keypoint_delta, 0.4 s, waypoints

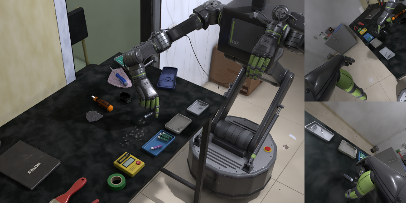R -3 1034 1258, -6 100 -5, 63 0 -78, 60, tips 15 -4 124, 15 100 125, 6 43 74, -10 40 66, -21 39 60. L 423 852 1294, 0 100 0, 62 0 79, 96, tips 15 12 123, 21 -106 124, 4 -106 125, -13 -107 122, -28 -104 102. Camera 1878, 1 62 78, 100 -1 0

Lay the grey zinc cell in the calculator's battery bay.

R500509497518499476480500525t501522482i501477482m500500500r500500500l500500500 L500500500500500500500500500
